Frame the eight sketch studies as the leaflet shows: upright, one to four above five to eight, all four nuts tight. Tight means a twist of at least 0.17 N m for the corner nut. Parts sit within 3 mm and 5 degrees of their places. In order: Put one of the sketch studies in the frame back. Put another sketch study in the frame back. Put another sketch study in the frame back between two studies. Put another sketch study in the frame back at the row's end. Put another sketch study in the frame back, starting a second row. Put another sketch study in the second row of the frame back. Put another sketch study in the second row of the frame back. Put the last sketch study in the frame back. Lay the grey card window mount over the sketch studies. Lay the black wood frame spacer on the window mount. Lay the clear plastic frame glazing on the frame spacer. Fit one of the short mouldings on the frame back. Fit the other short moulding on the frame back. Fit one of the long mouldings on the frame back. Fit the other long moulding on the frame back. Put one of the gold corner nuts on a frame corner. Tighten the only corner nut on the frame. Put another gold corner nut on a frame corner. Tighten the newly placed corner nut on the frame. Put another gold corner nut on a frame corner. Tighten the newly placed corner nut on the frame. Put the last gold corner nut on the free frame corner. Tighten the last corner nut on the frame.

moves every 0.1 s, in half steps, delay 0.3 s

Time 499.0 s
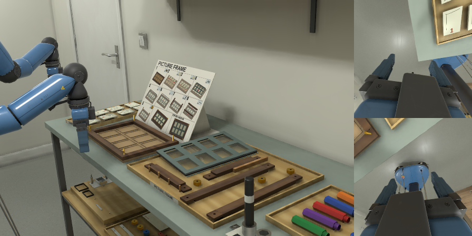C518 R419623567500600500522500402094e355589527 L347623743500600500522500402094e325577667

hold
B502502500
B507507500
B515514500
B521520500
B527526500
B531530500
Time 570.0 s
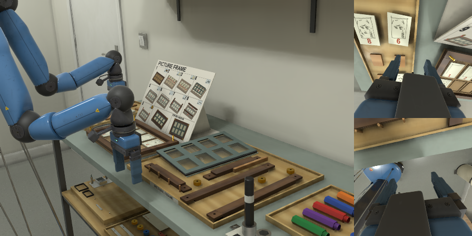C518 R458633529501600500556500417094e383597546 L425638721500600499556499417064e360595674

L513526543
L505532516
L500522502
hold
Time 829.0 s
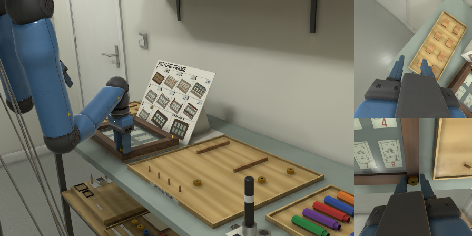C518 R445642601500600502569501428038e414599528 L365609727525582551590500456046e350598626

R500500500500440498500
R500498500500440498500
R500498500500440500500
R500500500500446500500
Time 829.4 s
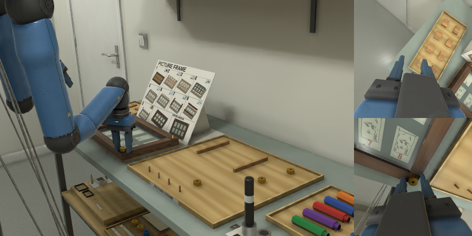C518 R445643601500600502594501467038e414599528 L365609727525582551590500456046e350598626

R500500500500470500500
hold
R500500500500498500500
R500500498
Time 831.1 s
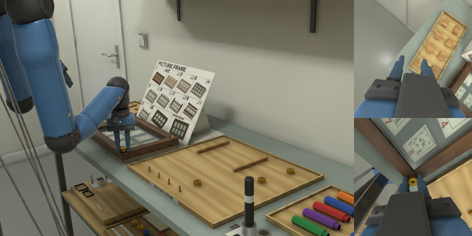C518 R445643601499600502600500509024e414599528 L365609727525582551590500456046e350598626

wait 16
R500498500500506500500
R500498500500536500500
R500498500500564500500
R500498500500576500500
R500498500500578502500
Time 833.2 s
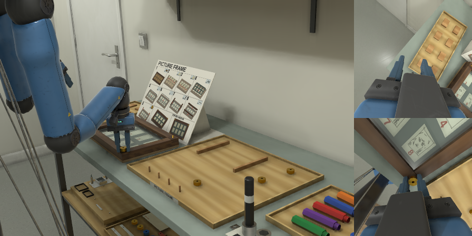C518 R445643601500600502600500503024e414599528 L365609727525582551590500456046e350598626

R498498500500576502500
R498498500500576502500
R500500500500578502500
R500500500500578502500
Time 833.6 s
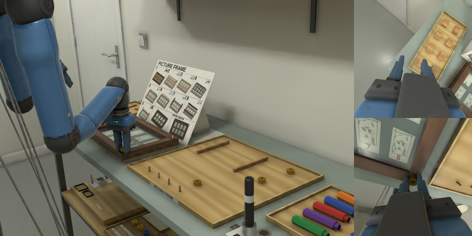C518 R445643601500600502585501448024e414599528 L365609727525582551590500456046e350598626

R500500500500578502500
R500498500500578502500
R498498500500578502500
R498498500500572502500
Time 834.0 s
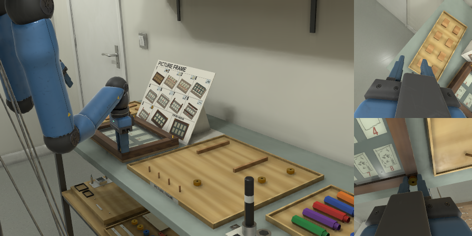C518 R445643601501600501541501409024e414599528 L365609727525582551590500456046e350598626

R498498500500554502500
R500498500500536502500
R500498500500528502500
R500498500500526500500
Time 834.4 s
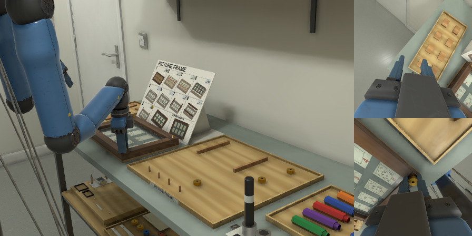C518 R445643601500600501487501401024e414599528 L366609727524582551590500456046e350598626

R500498500500526500500
R500498500500526500500
R500498500500526500500
R500498500500526500500
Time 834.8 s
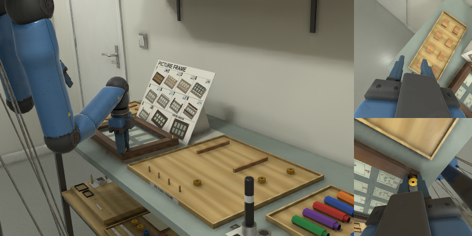C518 R445643601500600501466501406024e414599528 L365609727525582551590500456046e350598626

R500500500500494500500
hold
hold
hold
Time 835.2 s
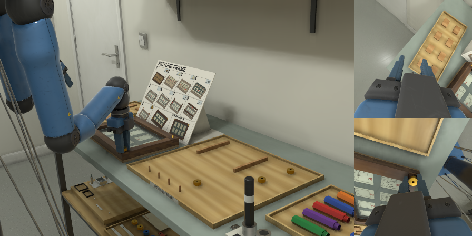C518 R445643601500600501451501413024e414599528 L365609727525582551590500456046e350598626

hold
R500500500500500500515
R500500500500500500514
hold
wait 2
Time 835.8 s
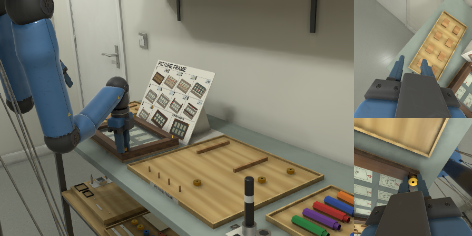C518 R445643601500600501457501410024e414599528 L365609727525582551590500456046e350598626

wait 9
R500500500500494500500
R500500500500472500500
R500498500500450500500
R500498500500442498500
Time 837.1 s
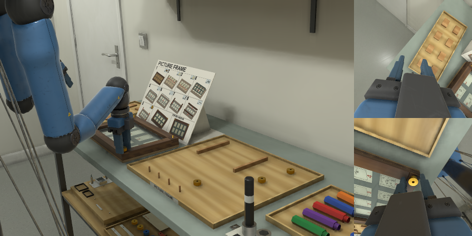C518 R445643601500600501457501410038e414599528 L365609727525582551590500456046e350598626

R500500500500440498500
R500500498500440500500
R500500498500446500500
R500500500500468500500
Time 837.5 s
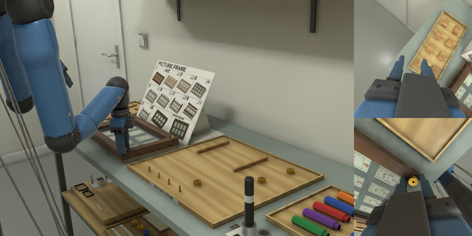C518 R445643601500600501487501401038e414599528 L365609727525582551590500456046e350598626

hold
hold
hold
hold
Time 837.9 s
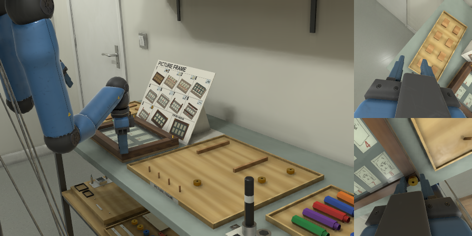C518 R445643601500600501525501403038e414599528 L365609727525582551590500456046e350598626

hold
hold
R500498500502500500462
hold
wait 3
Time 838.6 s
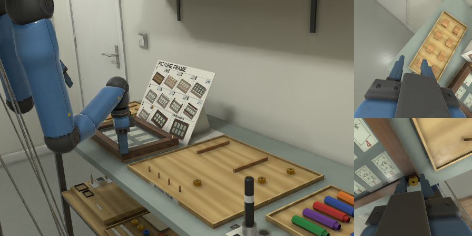C518 R445643601500600502525502403038e414599528 L365609727525582551590500456046e350598626

R500500500
hold
hold
hold
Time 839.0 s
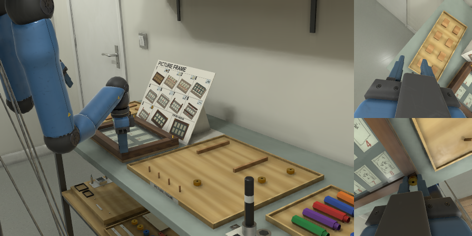C518 R445643601500600501525501403024e414599528 L365609727525582551590500456046e350598626

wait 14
R500500500500502500500
R500500500500510500500
R500500500500518500500
R500500500500522500500
R500500500500522500500
R500500500500522500500
R500500500500520502500
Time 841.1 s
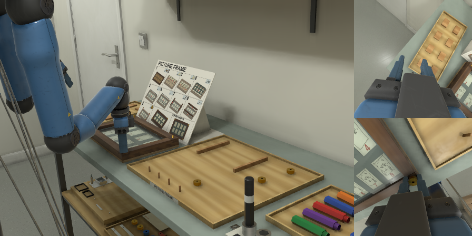C518 R445643601500600501516501401024e414599528 L365609727525582551590500456046e350598626

R500500500500514502500
R500500500500510500500
R500500500500508500500
R500500500500508500500
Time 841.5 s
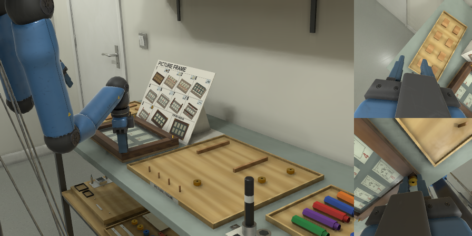C518 R445643601500600501501501400024e414599528 L365609727525582551590500456046e350598626

R500500500500508500500
R500500500500508500500
R500500500500508500500
R500500500500508500500
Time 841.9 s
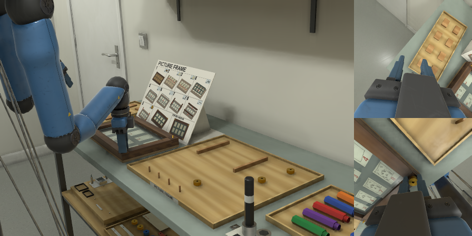C518 R445643601500600501495501400024e414599528 L365609727525582551590500456046e350598626

R500500500500498500500
hold
hold
hold
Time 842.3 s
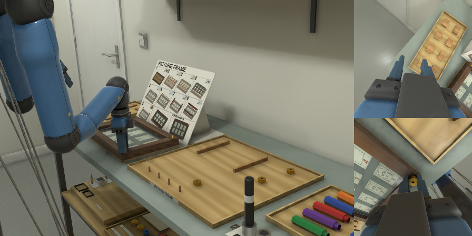C518 R445643601500600501491501400024e414599528 L365609727525582551590500456046e350598626

hold
R500500500500500500514
hold
hold
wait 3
